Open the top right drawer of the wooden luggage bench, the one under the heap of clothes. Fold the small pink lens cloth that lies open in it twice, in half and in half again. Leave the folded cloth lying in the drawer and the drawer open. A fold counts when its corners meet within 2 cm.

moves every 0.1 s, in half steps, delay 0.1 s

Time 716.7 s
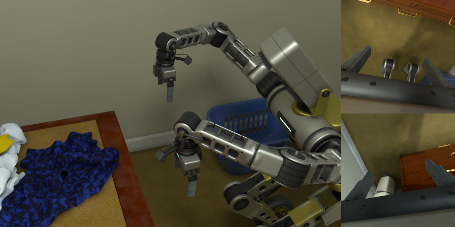C539 R501745589500600500532500405110e552706637 L517743472500600500468500595110e583699445

hold
R500498500 L500498500
R500490500e500490500 L500490500e500490500
R500480500e500480500 L500480500e500480500
R500470500e500470500 L500470500e500470500
R500464500e500464500 L500464500e500464500
R500456500e500458500 L500456500e499458501
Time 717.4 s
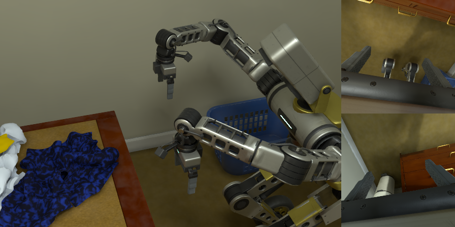C539 R501740589500600500532500405110e552699637 L517737472500600500468500595110e583693445

R500448500e500454497 L500448500e500454503
R500452500e499456499 L500452500e500456503
R500458500e500460500 L500458500e500460500
R500460500e500460500 L500460500e500460500
R500462500e500460500 L500462500e500460500
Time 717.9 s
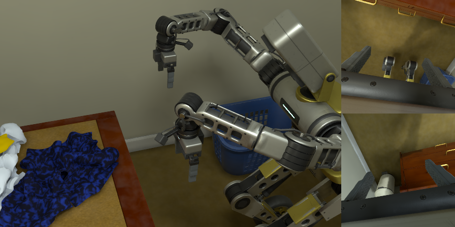C539 R501728589500600500532500405110e552690637 L517726472500600500468500595110e583683445

R500460500e500460500 L500460500e500460500
R500462500e500460500 L500462500e500462500
R500464500e500462500 L500464500e500462500
R500460500e500462500 L500462500e500462500
R500460500e500462500 L500460500e500462500
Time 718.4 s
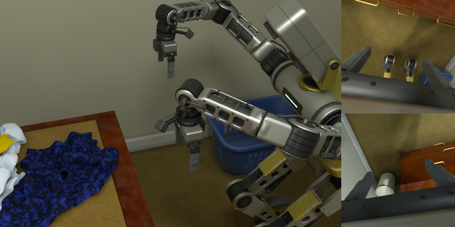C539 R501716589500600500532500405110e552677637 L517714472500600500468500595110e583670445

R500462500e500462500 L500462500e500462500
R500466500e500462500 L500464500e500462500
R500462500e500462500 L500462500e500462500
R500462500e500462500 L500462500e500462500
R500462500e500462500 L500462500e500462500
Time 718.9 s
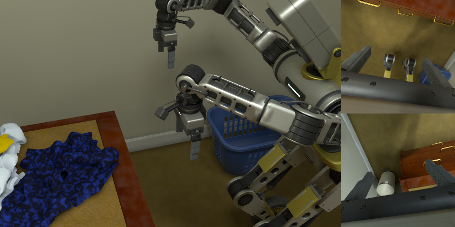C539 R501705589500600500532500405110e552666637 L517703472500600500468500595110e583659445

R500462500e500462500 L500462500e500462500
R500462500e500462500 L500462500e500462500
R500464500e500464500 L500464500e499462499
R500462500e500462500 L500462500e500462500
R500464500e500462500 L500464500e500462500
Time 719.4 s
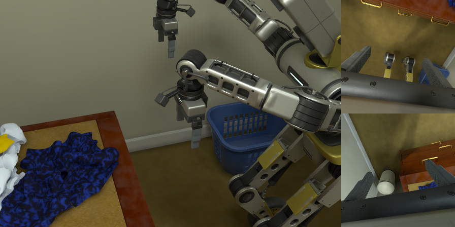C539 R501696589500600500532500405110e552658637 L517694472500600500468500595110e583651445

R500462500e500462500 L500462500e500462500
R500464500e499462501 L500464500e500462497
R500472500e500464503 L500472500e500462494
R500482500e500474503 L500482500e500474497
R500492500 L500492500
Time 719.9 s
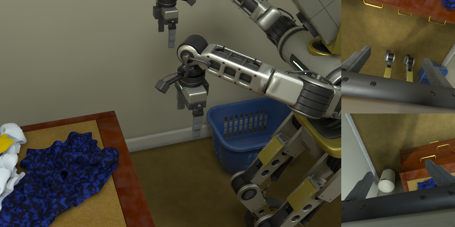C539 R501686589500600500532500405110e552647637 L517684472500600500468500595110e583640445

hold
hold
hold
hold
hold
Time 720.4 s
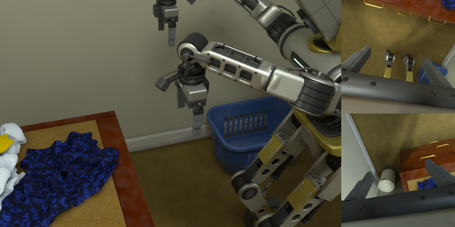C539 R501685589500600500532500405110e552646637 L517683472500600500468500595110e583639445

R500500497
R499504493497504500500
R496510482493508498500
R495518469489512500500
R495524455484518498500
R496528443479524495500e490504493
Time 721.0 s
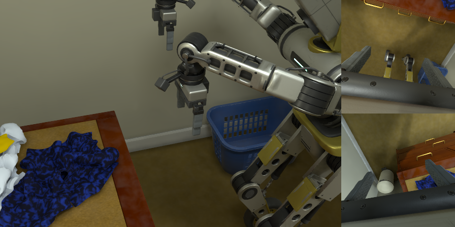C539 R500689582501600492522492403110e550647636 L517683472500600500468500595110e583639445

R494532433475530494500e487504490
R496538424473534490500e486508488
R499540415469540485500e483512486
R499540407465548481500e482516487
R499538401462556475500e481518485
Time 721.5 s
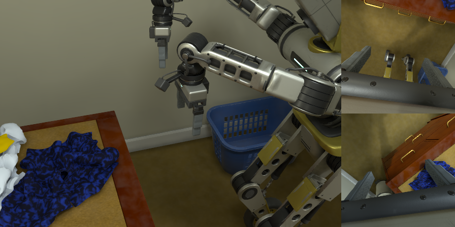C539 R499699560505594465484466407110e546650632 L517683472500600500468500595110e583639445

R502538398461560468500e479520484
R499536398461566460500
R496534401460572452500
R495534405460576447500
R491534412460578438500
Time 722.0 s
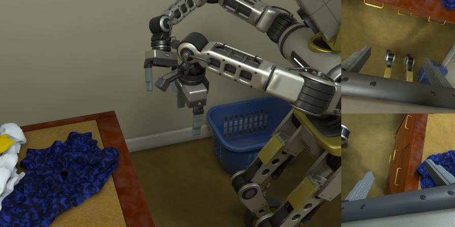C539 R499709535505575434426459447110e541655628 L517683472500600500468500595110e583639445

R483538422460580433500
R477542436463584430500
R474548450465584426500
R471556464465584423500
R469568480468584423500
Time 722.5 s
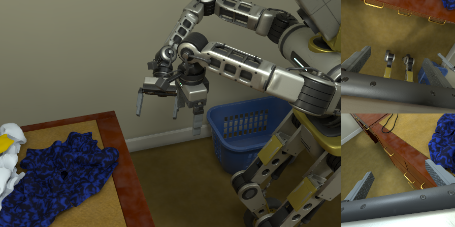C539 R494721517486551415405517526110e536664622 L517683472500600500468500595110e583639444

R470574495470584426500
R476582509472584430500
R483588522473582434500e493544484
R491590531476578440500e495538483
R498588538479574446500e496536484
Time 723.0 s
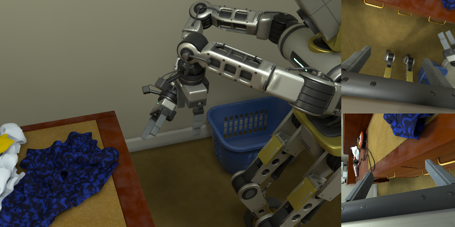C539 R487745519451551429487576563110e533678616 L517683472500600500468500595110e583639445

R505584545481570452500e499538487
R510580548485566459500e499532487
R517572547489560466500e500530489
R522564546491554473500e500526489
R522556543493546479500e500522489
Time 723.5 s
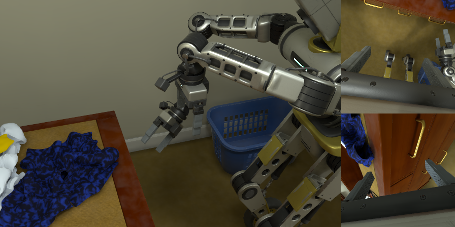C539 R491766532437564456550577540110e533687613 L517683472500600500468500595110e583639445

R519546537496538482500e502518493
R518534530497530486500e503516497
R515524522497522491500e502512496
R510514513499512496500e500508494
R504506504500506497500
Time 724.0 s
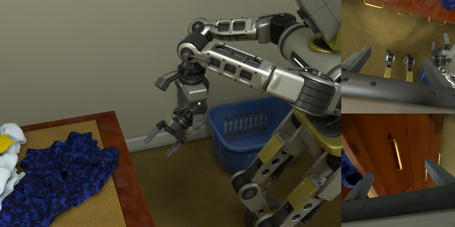C539 R495775540435570470567571523110e533691612 L517683472500600500468500595110e583639445

hold
R500500500
hold
R499500501500498500490
R493506498
R485514493500500500484
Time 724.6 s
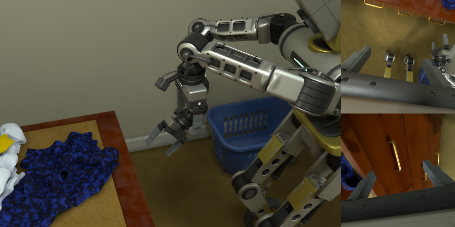C539 R494775540436571471567571523100e533691612 L517683472500600500468500595110e583639445

R478520488
R473524487500500500486
R473526487
R473528487500500500486
R471526487
